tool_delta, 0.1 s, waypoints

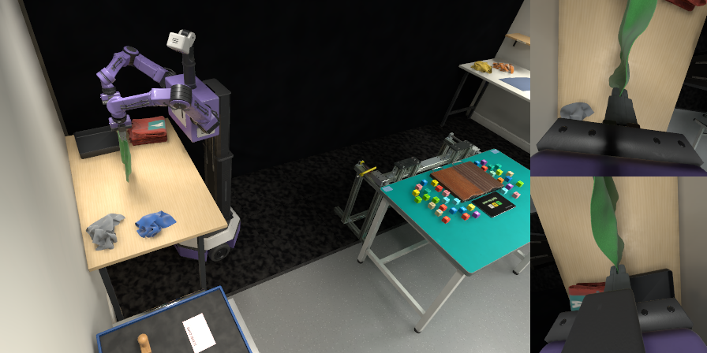R -738 1081 1694, 12 97 -23, -89 0 -45, 2. L -636 1079 1494, -10 98 19, 89 0 45, 2. Base. Camera 2219, 5 65 76, 100 -8 0

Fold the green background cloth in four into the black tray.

R505541512500500502498 L477459509500502499499 B500500500
